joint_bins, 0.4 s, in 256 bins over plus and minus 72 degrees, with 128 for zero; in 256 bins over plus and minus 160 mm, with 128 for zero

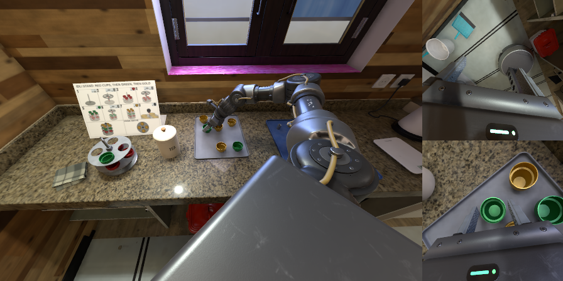R joints 82 69 -102 93 -36 -2 -93, 589 -470 46, 52 24 -82, 42 -91 0, 64. L joints -9 125 8 133 -63 23 144, 338 458 241, 0 0 -100, 0 -100 0, 110. Torso joints 729. Base. Head -43 47. Camera 109 -55 601, 50 -47 -73, -68 -73 0

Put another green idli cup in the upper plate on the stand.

128 128 128 128 128 128 128 56 128 128 128 128 128 128 128 255 128 128 128 128 128 128
